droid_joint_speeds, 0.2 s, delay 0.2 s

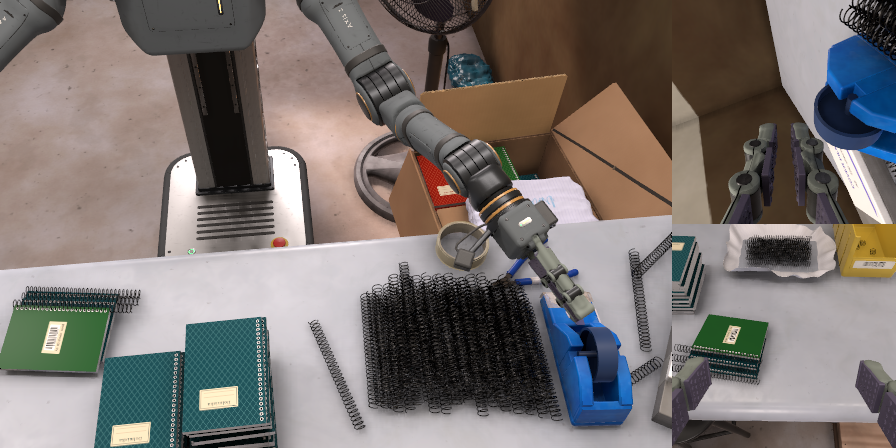R joints 45 45 124 48 -109 25, 539 -316 260, 77 0 -64, 0 -100 0, 106. L joints 50 25 63 -5 -43 95, 789 515 150, 85 44 -27, -36 12 -92, 11. Torso joints 495. Camera 1208 161 880, -62 6 -78, 10 99 0

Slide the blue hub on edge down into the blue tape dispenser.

[0.00, -0.01, 0.00, -0.01, -0.01, -0.01, 0.00, 0.18, 0.01, 0.04, 0.05, -0.20, -0.11, 0.43, 0.000]
